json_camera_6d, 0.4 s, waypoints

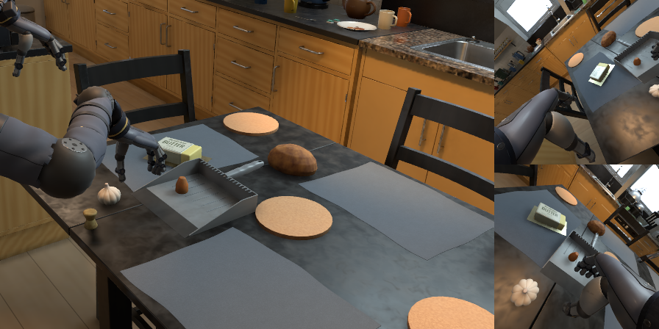R -258 17 1314, -6 89 44, 74 -26 63, 66, tips 14 7 124, 21 87 126, 4 87 125, -13 88 122, -28 90 109. L -520 -240 1401, -7 90 44, -76 24 -61, 96, tips 15 12 123, 21 -106 124, 4 -106 125, -13 -107 122, -28 -104 102. Camera 711, 7 -90 -44
{"right": {"position": [-0.258, 0.017, 1.314], "rotation": [-0.673, -0.366, 0.642, 0.736, -0.256, 0.626], "gripper": 0.066, "thumb": [0.014, 0.007, 0.124], "index": [0.021, 0.087, 0.126], "middle": [0.004, 0.087, 0.125], "ring": [-0.013, 0.088, 0.122], "little": [-0.028, 0.090, 0.109]}, "left": {"position": [-0.520, -0.240, 1.401], "rotation": [0.647, 0.375, -0.664, -0.760, 0.238, -0.605], "gripper": 0.096, "thumb": [0.015, 0.012, 0.123], "index": [0.021, -0.106, 0.124], "middle": [0.004, -0.106, 0.125], "ring": [-0.013, -0.107, 0.122], "little": [-0.028, -0.104, 0.102]}}

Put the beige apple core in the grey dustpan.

{"right": {"position": [-0.351, 0.066, 1.240], "rotation": [-0.674, -0.367, 0.642, 0.735, -0.247, 0.631], "gripper": 0.066, "thumb": [0.015, 0.007, 0.124], "index": [0.021, 0.087, 0.126], "middle": [0.004, 0.087, 0.125], "ring": [-0.012, 0.088, 0.122], "little": [-0.027, 0.089, 0.109]}, "left": {"position": [-0.520, -0.240, 1.401], "rotation": [0.648, 0.375, -0.663, -0.759, 0.237, -0.607], "gripper": 0.096, "thumb": [0.015, 0.012, 0.123], "index": [0.021, -0.106, 0.124], "middle": [0.004, -0.106, 0.125], "ring": [-0.013, -0.107, 0.122], "little": [-0.028, -0.104, 0.102]}}
